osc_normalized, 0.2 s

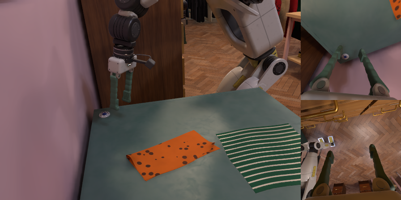R 182 -528 886, -2 0 -100, 0 -100 0, 124. L 663 528 963, 19 -3 -98, 58 81 9, 57. Camera 629 1288 1337, -8 -89 -45, -99 13 -8

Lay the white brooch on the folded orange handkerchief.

[0.000, 0.000, 0.000, 0.000, 0.000, 0.000, -1.00, 0.161, -0.146, -0.024, -0.070, -0.032, 0.226, 0.08]
